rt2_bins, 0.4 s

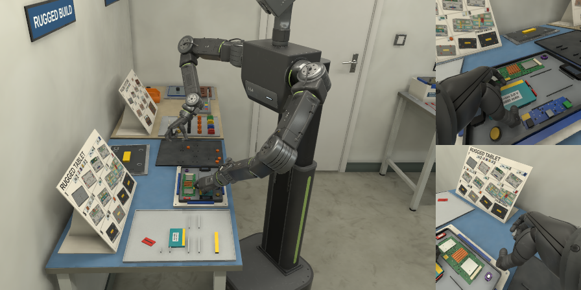R 372 -249 162, 15 43 -89, 95 -30 1, 26, tips 14 13 91, 13 66 92, 6 37 63, -8 34 55, -18 33 50. L 334 -53 21, -27 -45 -85, -86 50 1, 34, tips 13 -9 92, 13 -74 95, 6 -38 53, -8 -36 47, -18 -35 43. Base. Camera 993 1017 875, -49 -74 -46, -84 54 3

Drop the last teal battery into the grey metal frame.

0 128 128 128 128 128 128 172 128 128 128 128 128 128 128 128 128 128 128 128 128 128 128 130 138 161 130 128 131 166 127 127 127 127 130 127 128 129 132 128 129 132 128 129 132 128 128 128
